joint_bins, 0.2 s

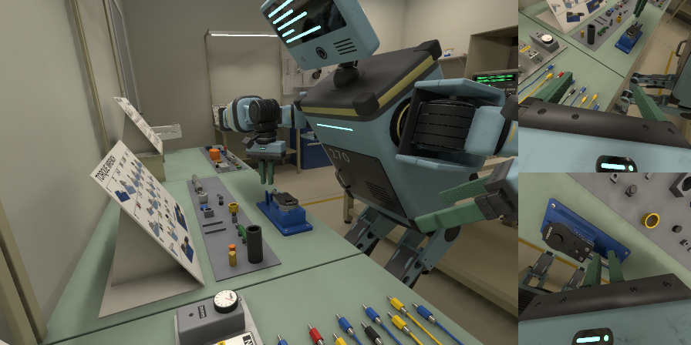R joints 121 27 -81 127 -86 98 54, 360 -74 112, 0 -1 -100, 73 -68 1, 14. L joints 135 127 -89 128 140 -78 -64, 274 406 195, 34 -75 -57, -91 -41 0, 110. Torso joints 332. Base. Camera 631 651 368, -31 -91 -28, -94 34 -6

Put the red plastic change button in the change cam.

127 146 132 123 127 131 83 41 128 128 128 128 128 128 128 255 128 128 128 128
